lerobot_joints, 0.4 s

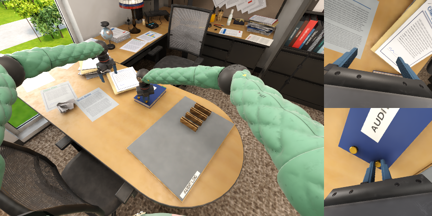R joints 76 6 -104 65 -97 70 47, 860 138 49, 0 0 -100, 26 -97 0, 17. L joints 82 37 -101 58 92 -73 -100, 992 407 153, 0 0 -100, 85 -52 0, 110. Torso joints 762. Base. Head 2 48. Camera 147 8 783, 66 2 -75, 3 -100 0
{"right_j1.pos": 76.3, "right_j2.pos": 5.8, "right_j3.pos": -104.1, "right_j4.pos": 64.9, "right_j5.pos": -96.9, "right_j6.pos": 69.9, "right_j7.pos": 47.1, "right_grip.pos": 15, "left_j1.pos": 82.5, "left_j2.pos": 37.4, "left_j3.pos": -100.5, "left_j4.pos": 58.3, "left_j5.pos": 92.4, "left_j6.pos": -73.3, "left_j7.pos": -100.2, "left_grip.pos": 100, "t1.pos": 761.8, "forward.pos": 0.0, "left.pos": 0.0, "turn_left.pos": 0.0, "pan.pos": 1.8, "tilt.pos": 47.9}

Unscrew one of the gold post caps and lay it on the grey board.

{"right_j1.pos": 77.3, "right_j2.pos": 5.6, "right_j3.pos": -105.8, "right_j4.pos": 64.9, "right_j5.pos": -95.2, "right_j6.pos": 68.9, "right_j7.pos": -3.1, "right_grip.pos": 9, "left_j1.pos": 82.5, "left_j2.pos": 37.4, "left_j3.pos": -100.5, "left_j4.pos": 58.3, "left_j5.pos": 92.4, "left_j6.pos": -73.3, "left_j7.pos": -100.2, "left_grip.pos": 100, "t1.pos": 761.3, "forward.pos": 0.1, "left.pos": 0.0, "turn_left.pos": 0.0, "pan.pos": 1.8, "tilt.pos": 47.8}
